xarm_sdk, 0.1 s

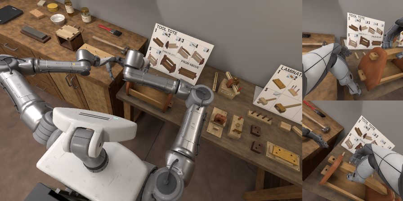R 606 133 1056, -1 0 -100, 100 -2 -1, 42, tips 14 22 134, 25 80 135, 7 80 136, -11 80 131. L 604 273 984, 0 -72 -69, -100 1 0, 104, tips 8 16 130, 25 -119 131, 7 -119 132, -11 -119 128. Base. Camera -10 -150 1815, 52 16 -84, 43 -90 10
right.set_servo_cartesian([605.9, 133.2, 1055.7, -179.7, -0.2, 89.0])
right.set_gripper_position(343)
right.move_thumb(13.9, 21.9, 133.9)
right.move_index(25.5, 79.6, 135.3)
right.move_middle(6.7, 80.2, 135.6)
right.move_ring(-11.1, 79.7, 131.3)
left.set_servo_cartesian([603.7, 272.9, 983.7, -179.8, -46.0, -90.6])
left.set_gripper_position(850)
left.move_thumb(8.0, 16.3, 130.0)
left.move_index(24.6, -118.7, 131.2)
left.move_middle(6.6, -119.1, 132.1)
left.move_ring(-11.4, -119.3, 128.0)
base.move(0.0, 0.0, 0.0)

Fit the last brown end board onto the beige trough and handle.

right.set_servo_cartesian([606.4, 122.9, 1084.1, -179.7, -0.2, 89.0])
right.set_gripper_position(500)
right.move_thumb(11.9, 10.9, 133.9)
right.move_index(24.5, 90.6, 135.3)
right.move_middle(6.8, 90.1, 135.6)
right.move_ring(-11.1, 90.8, 131.3)
left.set_servo_cartesian([603.4, 272.9, 983.9, -179.8, -46.0, -90.6])
left.move_thumb(7.9, 16.4, 129.9)
left.move_index(25.0, -118.6, 131.4)
left.move_middle(6.6, -119.0, 131.7)
left.move_ring(-11.5, -119.4, 127.6)
